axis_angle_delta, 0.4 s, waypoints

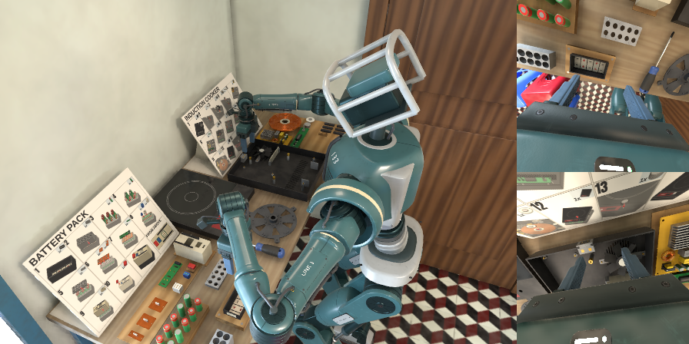R 575 -302 883, 0 0 -100, 1 -100 0, 66. L 312 313 970, 0 -1 -100, 1 -100 1, 80. Base. Camera -62 909 1856, 34 -69 -64, -91 -41 -4

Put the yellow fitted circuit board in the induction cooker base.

right position: -2.5 -16.3 -0.5; rotation: 0.63 0.71 -0.31 0.2
left position: 0.0 0.0 0.0
